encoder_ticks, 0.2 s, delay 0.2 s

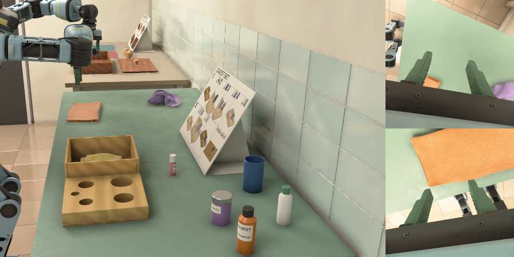R joints 110 7 -84 99 84 -96 105, 421 40 936, 0 0 -100, -24 -97 0, 61. L joints 137 52 -108 98 -77 87 -46, 518 302 1005, 0 0 -100, 100 0 0, 59. Torso joints 415. Base. Camera 190 -1952 1391, 35 88 -33, 93 -36 2
3294,2133,1092,3170,3009,953,3238,61,3603,2638,823,3167,1167,3041,1525,59,415,0,0,2048

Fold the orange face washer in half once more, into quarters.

3235,2090,1032,3048,2942,1027,3165,48,3602,2638,823,3167,1167,3040,1525,59,416,0,0,2048
